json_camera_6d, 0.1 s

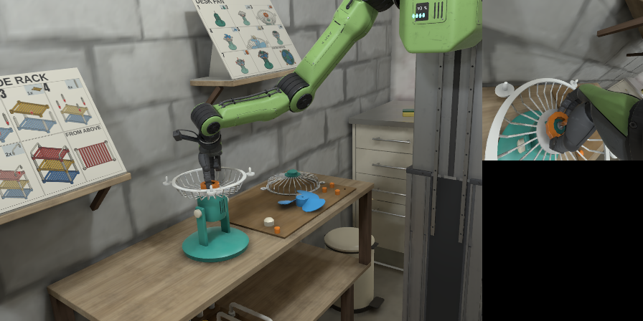R -93 63 1278, 8 97 21, -4 -21 98, 48, tips 16 12 125, 24 75 125, 7 75 125, -10 43 56. Base. Camera 613, -7 -96 -27
{"arm": {"position": [-0.093, 0.063, 1.278], "rotation": [-0.996, 0.087, -0.021, -0.038, -0.206, 0.978], "gripper": 0.048, "thumb": [0.016, 0.012, 0.125], "index": [0.024, 0.075, 0.125], "middle": [0.007, 0.075, 0.125], "ring": [-0.010, 0.043, 0.056]}, "base": [0.000, 0.000, 0.000]}

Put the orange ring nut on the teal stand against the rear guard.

{"arm": {"position": [-0.092, 0.064, 1.275], "rotation": [-0.937, -0.082, 0.340, 0.349, -0.240, 0.906], "gripper": 0.033, "thumb": [0.015, 0.031, 0.122], "index": [0.023, 0.069, 0.124], "middle": [0.006, 0.067, 0.123], "ring": [-0.010, 0.043, 0.056]}, "base": [0.000, 0.000, 0.000]}
